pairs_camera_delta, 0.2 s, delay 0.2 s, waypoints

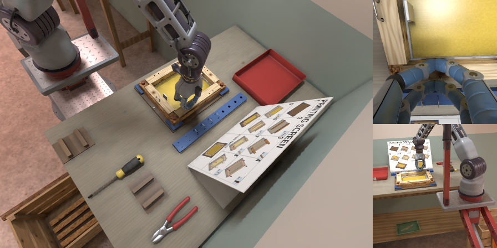R 0 -85 717, -9 43 90, 76 -56 34, 0, tips 18 -3 146, 18 5 147, -18 4 145, -18 -5 145. Base. Camera 1505, 10 -43 -90

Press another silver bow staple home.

position x=+0 y=-4 z=-8 rotation rx=+0.3 ry=-0.4 rz=+0.4 thumb thumb_x=+0 thumb_y=+32 thumb_z=-23 index index_x=+0 index_y=-45 index_z=-38 middle middle_x=+0 middle_y=-42 middle_z=-35 ring ring_x=+0 ring_y=+42 ring_z=-35 | base forward=+0 left=+0 turn_left=+0.0
